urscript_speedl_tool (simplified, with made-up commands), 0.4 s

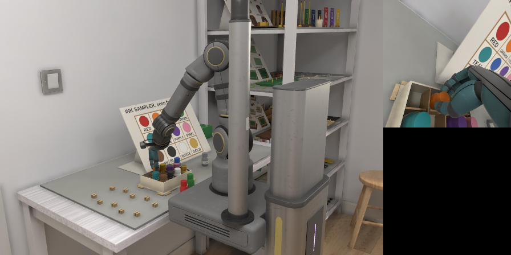R -149 487 1295, 0 100 0, -35 0 94, 20, tips 13 23 104, 18 54 105, 3 55 105. Base. Camera 559, -1 25 97, 100 2 0

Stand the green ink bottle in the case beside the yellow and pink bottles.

speedl(in_tool([-0.002, 0.001, -0.022, 0.00, 0.00, 0.00]), a=5)
rq_move(147)
set_thumb([0.000, -0.015, 0.000])
set_index([0.000, 0.016, 0.000])
set_middle([0.000, 0.015, 0.000])
set_base([0.000, 0.000, 0.000])
